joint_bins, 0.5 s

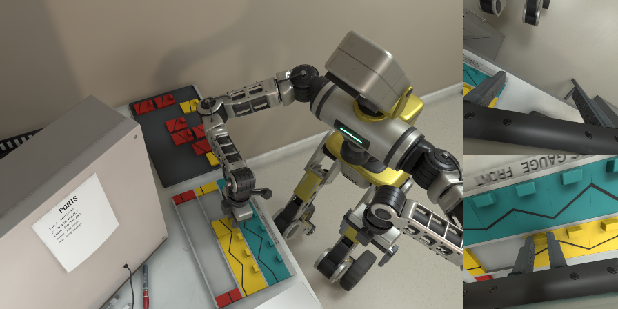R joints 71 36 -77 107 70 -96 87, 437 -129 34, 10 -4 -99, 34 94 0, 21. L joints 102 60 -76 130 -70 104 -106, 309 208 197, 0 0 -100, 0 100 0, 110. Torso joints 296. Base. Camera 872 309 1176, -42 -44 -80, -72 69 1

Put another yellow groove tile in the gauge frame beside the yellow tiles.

126 127 132 113 141 128 116 0 128 128 128 128 128 128 128 255 128 128 128 128
